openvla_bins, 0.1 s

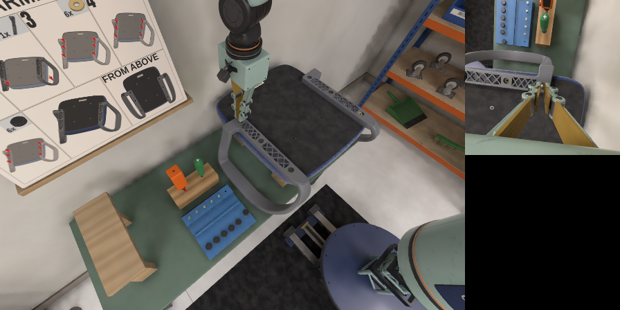R 29 -144 744, 1 50 86, -62 -68 40, 9. Base. Camera 841, -1 -50 -87

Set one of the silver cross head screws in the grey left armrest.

128 129 129 128 128 128 0 128 128 128
